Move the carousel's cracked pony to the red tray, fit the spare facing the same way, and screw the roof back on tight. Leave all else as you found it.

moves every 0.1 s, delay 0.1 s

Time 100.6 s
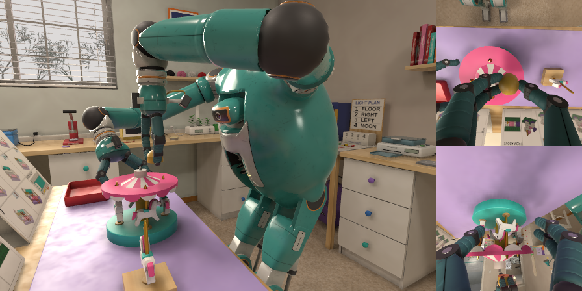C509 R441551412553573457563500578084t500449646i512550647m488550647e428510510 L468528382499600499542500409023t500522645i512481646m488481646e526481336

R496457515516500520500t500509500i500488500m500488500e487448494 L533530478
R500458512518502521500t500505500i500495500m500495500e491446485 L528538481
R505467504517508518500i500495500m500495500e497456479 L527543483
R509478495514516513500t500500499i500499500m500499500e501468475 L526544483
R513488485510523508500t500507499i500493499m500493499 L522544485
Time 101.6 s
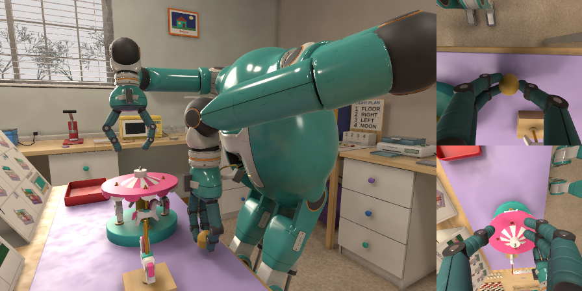C509 R446526408504599487595500531048t500467645i512532646m488532646e426477489 L494566365500600500541500409023t500522645i512481646m488481646e557487331

R516500474506532500500 L500507500
R515501474506532500500 Lt500480492i500515494m500515494
R513500476505529499500 Lt500493498i500505499m500505499
R511500480504524499500e519494476 Lt500501500i500499500m500499500
R507500487502515499500 Lt500502500i500498500m500498500
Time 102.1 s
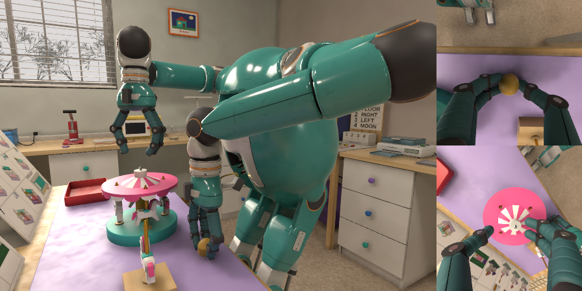C509 R454526395499600498596500474052t500465645i512534646m488534646e437474469 L494569365500600499541499409024t500522645i512481646m488481646e556489331

R504500493501508500500 L500504500t500503500i500496500m500496500
L500498500t500504500i500495500m500495500
L500490500t500514501i500484501m500484501
L500476500t500514501i500485501m500485501
L500466501500502500500t500508501i500490501m500490501
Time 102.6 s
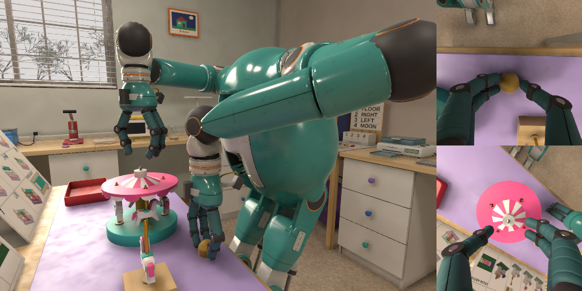C509 R456526391500600500591500459052t500465645i512534646m488534646e441473465 L494567365500600499541499409036t500528645i512475646m488475646e557488331

L500462500500509500500
L500462500501516500500e504475500
L500464500500522500500t500499500e502476501
L500465500500527500500
R500500500 L500465500500530500500
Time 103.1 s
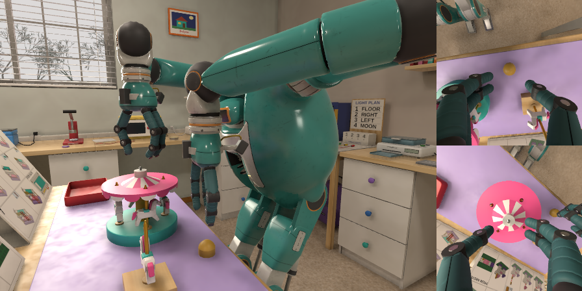C509 R456526391500600500591500459052t500465645i512534646m488534646e441473465 L494548365499600500521500402054t500536645i512465647m488465647e559476331

L500466500500530499500
L500468500500527499500
L500473500500523500500
L500483499500515500500
L500492500500507500500
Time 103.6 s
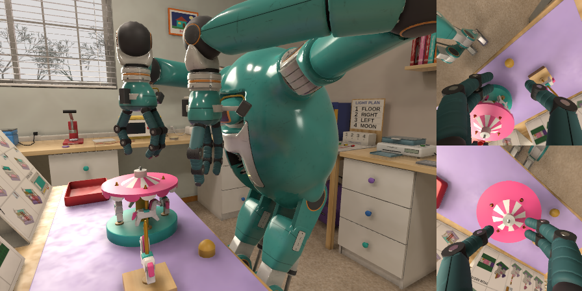C509 R456526391500600500591500459052t500465645i512534646m488534646e441473465 L494530365500600500470499405054t500536645i512465647m488465647e561468332

hold
L500500500500501500500
L500500500
hold
hold
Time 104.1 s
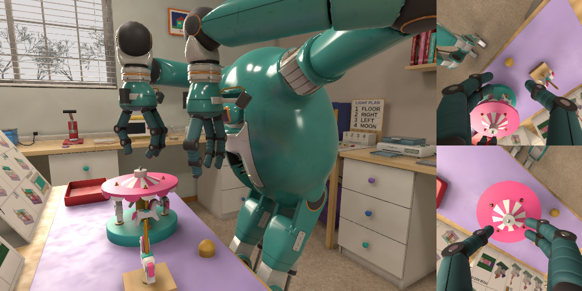C509 R456526391500600500591500459052t500465645i512534646m488534646e441473465 L494528365500600500463499407054t500536645i512465647m488465647e561467332

hold
hold
hold
L500500501
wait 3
R499505500t500505500i500495500m500495500
R499511500
R499519499
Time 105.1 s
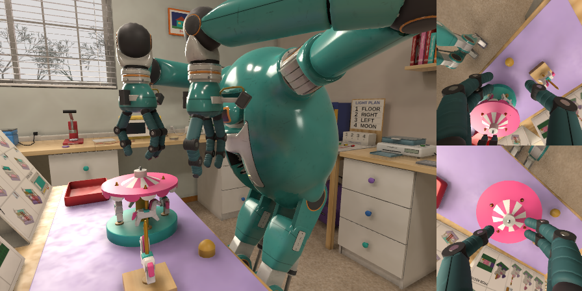C509 R456527391500600500591500459048t500467645i512532646m488532646e441473465 L494528365500600500463499407054t500536645i512465647m488465647e561467332

R499522499t500505500i500495500m500495500
R499520500t500502500i500499500m500499500
R499514500t500507498i500495499m500495499
R500508500t500502500i500498500m500498500
R500504500t500508498i500494499m500494499
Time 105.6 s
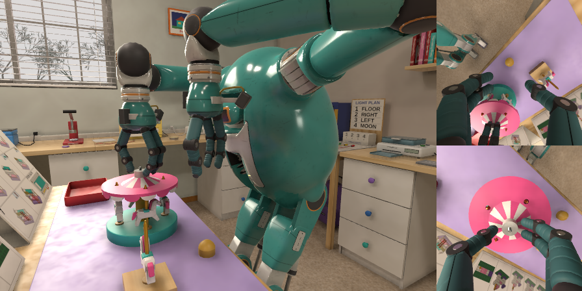C509 R455537391500600500591500459036t500474645i512527646m488527646e441479465 L494528365500600500463500407054t500536645i512465647m488465647e560467332

Rt500501500i500499500m500499500
Rt500498501
Rt500501502i500498501m500498501
Ri500497501m500497501
Rt500504500
Rt500506500i500495500m500495500
Rt500506500i500495500m500495500
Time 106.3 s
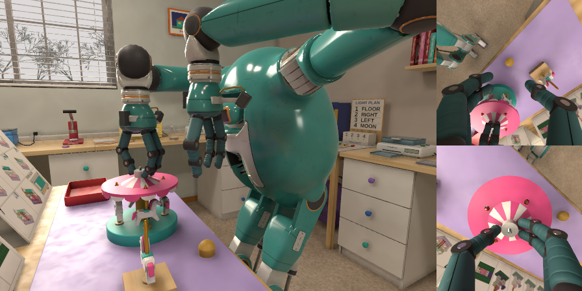C509 R455537391500600500591500459027t500478646i512522647m488522647e441479465 L494528365500600500463500407054t500536645i512465647m488465647e561467332

Rt500503500i500495500m500495500
Rt500499500i500495500m500495500
Rt500505498i500497499m500497499
Rt500512495i500494497m500493497
Rt500519493i500490496m500490496
Rt500518493i500489496m500488496
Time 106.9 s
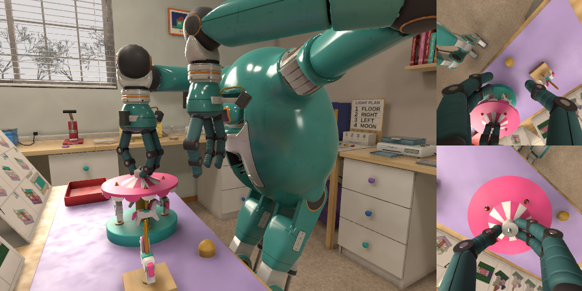C509 R455537391500600500591500459020t500481646i512518647m488518647e441479465 L494528365500600500463500407054t500536645i512465647m488465647e561467332

R500497500
R500494499i500488496m500487496
R501489499m500487495
R501484500
R501479500
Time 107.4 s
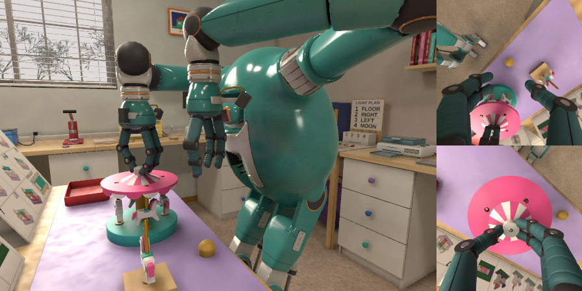C509 R455535391500600500591500459018t500483645i512518646m488518647e441478465 L494528365500600500463500407054t500536645i512465647m488465647e560467332

R500475500
R500475500
R500478500
R500486500
R500493500
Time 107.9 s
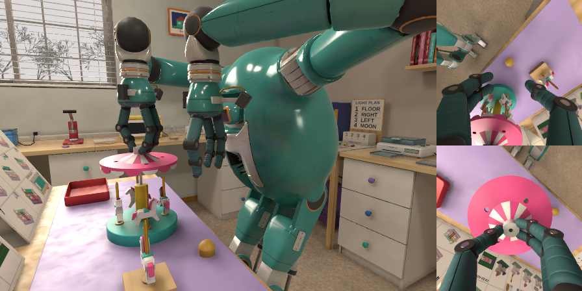C509 R455523391500600500591500459018t500483645i512517646m488518647e441472465 L494528365500600500463499407054t500536645i512465647m488465647e561467332

hold
hold
hold
R498500510e492497509
R496500521 L499500501t500496500i500504500m500504500
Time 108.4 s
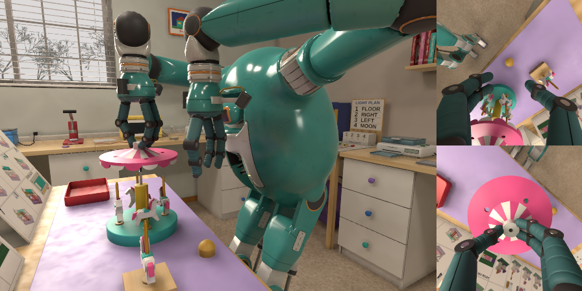C509 R455521392500600500591500459018t500483645i512518646m488518647e442471464 L494528365500600500463500407054t500536645i512465647m488465647e561467332

R492499537 L495500507500504498500t500488500i500512500m500512500
R490500549 L488500514499508497500t500488500i500512500m500512500
R489501555 L478501525498515495500t500496499i500504499m500504499
R489500555 L470501534497521493500t500487496i500510497m500510497
R489500556e480500552 L466501540496523492500t500496499i500503499m500503499e423515513
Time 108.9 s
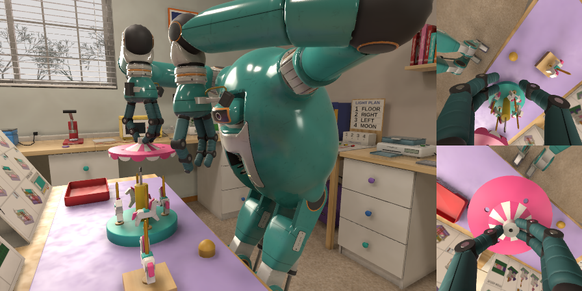C509 R451521415499600499591500459018t500483645i512517646m488518647e429472483 L487528373505600498448501414033t500526645i512475646m488475646e548474331

R489500558e484498555 L466500541495524493500t500487497i500510498m500510498e425496522
R489499559 L467500541494524493500t500503502i500499501m500499501e431483528
R489500558 L469502539494523494500t500496500i500504500m500504500e438478533
R489500557 L473506533495520495500t500507503i500496502m500496502e450482532
R490500555 L478511526496515497500t500505501e463495527
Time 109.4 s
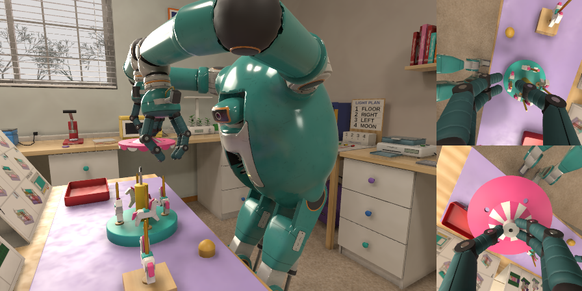C509 R445521446500600499591500459018t500483645i512517646m488518647e421472513 L469529394515597483417503444019t500518644i512481645m488482645e510472344

R491499550 L487516515498509499500t500505501
R492499544 L495518506500504500500
R495500529 L500514501
R497500514 L500506500
L500502500500500500500
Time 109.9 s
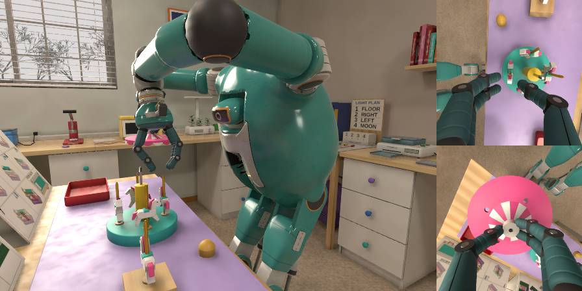C509 R441521468500600499591500459018t500483645i512517646m488518647e424471540 L465536400515596478411503454027t500523645i512478647m488478647e499473352

hold
R500500500
hold
hold
L500504499
L500510499
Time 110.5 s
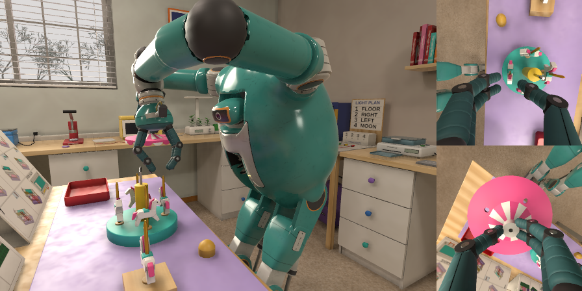C509 R441521469500600500591500459018t500483645i512517646m488518647e425471542 L465537400515596478411503454027t500523645i512478647m488478647e499474352

L500517499
L500522500
L500524500
L500522500
L500517500
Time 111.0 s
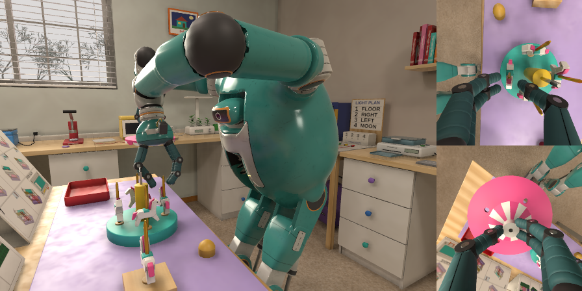C509 R441521469500600500591500459018t500483645i512517646m488518647e425471542 L465547400515596478411504454027t500523645i512478647m488478647e499479353

L500511500
L500505500
L500502499
L500501499
Lt500497500i500505500m500505500
Lt500496500
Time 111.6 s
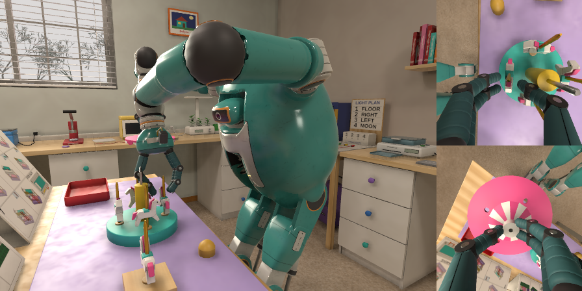C509 R441521469500600500591500459018t500483645i512517646m488518647e425471542 L465551400515596478411503455027t500522645i512478647m488478647e498482353

Li500506500m500506500
Lt500496501i500506500m500506500
Rt500515494m500487495 Lt500496501i500506500m500506500
Lt500495500i500506500m500506500
Lt500494500i500506500m500506500
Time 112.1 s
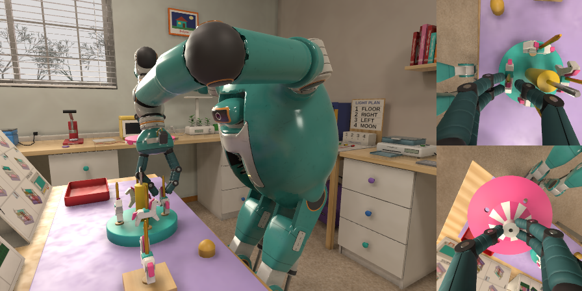C509 R441521469500600500591500459018t500483645i512517646m488518647e425471542 L465551400515596478411504454014t500517646i512486647m488486647e499482353

Lt500494500i500506500m500503500
Lt500499499i500506499m500501499
L500497500t500496498i500503498m500505498
L500494500t500491496i500506497m500509497
L500487500t500485494i500508496m500512495
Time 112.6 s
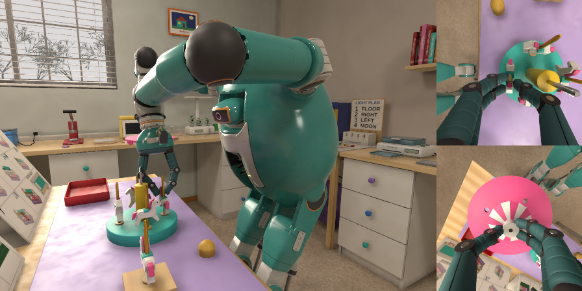C509 R441521469500600500591500459018t500483645i512517646m488518647e425471542 L465551400515596478411504454008t500515646i512491647m488488647e499482353

L500481500t500485493i500509496
L500477500m500512495
L500477500t500486494
L500484500i500510496
L500492500
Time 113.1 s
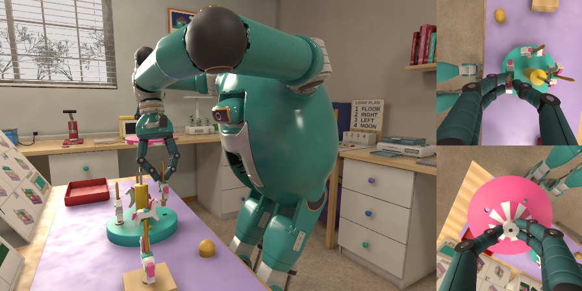C509 R441521469500600500591500459018t500483645i512517646m488518647e425471542 L465541400515597478411503454006t500513645i512491647m488489647e499476352

hold
hold
hold
L500491500
L500481500
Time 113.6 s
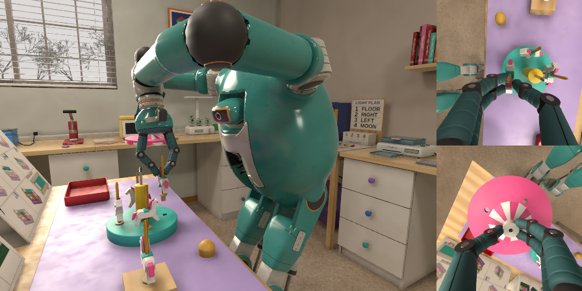C509 R441521469500600500591500459018t500483645i512517646m488518647e425471542 L465539400515596478411504454006t500513645i512491647m488489647e499475352

L500468500e502472501
L499460501e503463502
L494457504502499500500e502468504
L487464508506498500500
L474476515511495502500
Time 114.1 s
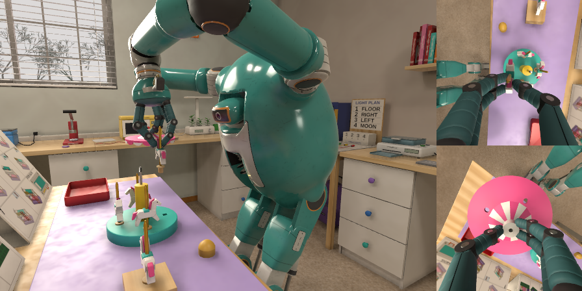C509 R441521469500600500591500459018t500483645i512517646m488518647e425471542 L463520401515597481412504454006t500513645i512491647m488489647e500462353

L464489522515493502500
L458496526517492503500
R500499500 L455499528518492504500
L456504527519492505500
L457510527519492506500
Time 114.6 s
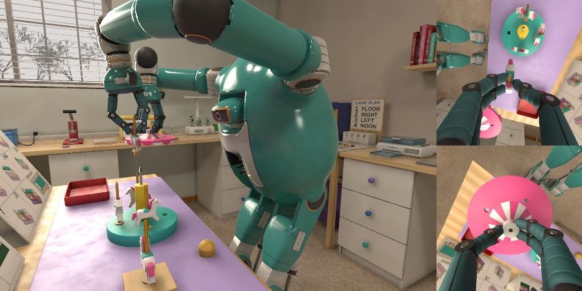C509 R441521469500600500591500459018t500483645i512517646m488518647e425471541 L442515415511599512418515445006t500513645i512491647m488489647e493464359

L457516526518491507500
L457519527518491507500
L458520527518491507500
L459520526518491508500
L458520526518491509500
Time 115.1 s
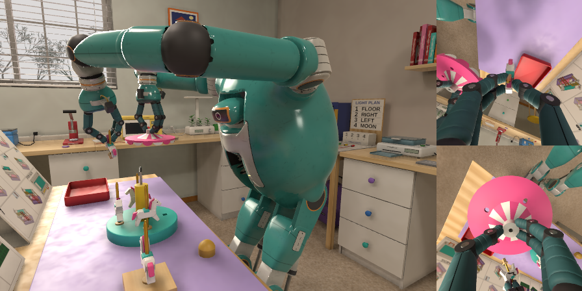C509 R441521469500600500591500459018t500483645i512517646m488518647e425470541 L419524430496589545425527440006t500513645i512491647m488489647e486477367

L458521526518491509500
L459522527517491509500
L461523525516492509500
L469526520512493508500
L479530513508495506500
